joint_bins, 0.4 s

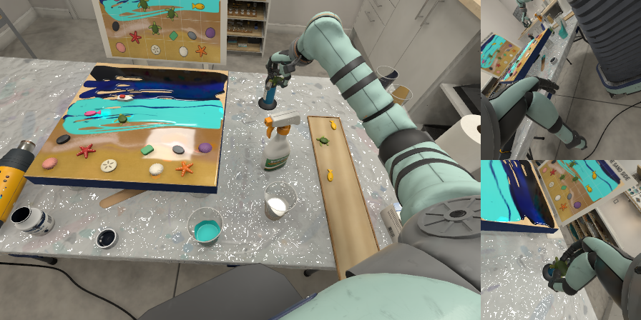R joints 37 50 -5 90 77 -92 34, 576 -378 188, 0 0 -100, 99 13 0, 9, tips 14 24 90, 15 54 91, 5 36 57. L joints -21 68 21 90 139 -99 -53, 271 518 101, -7 -3 -100, -41 91 0, 81, tips 13 16 100, 18 -95 101, 3 -95 102. Torso joints 257. Base. Head -25 50. Camera 118 -32 612, 49 -27 -83, -42 -91 5

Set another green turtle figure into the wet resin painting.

133 122 118 138 120 121 149 23 128 128 128 128 128 128 128 128 128 128 128 128 128 128 128 128 255 128 128 128 128 128 128 128 128 128 128 128 128 128 128 128
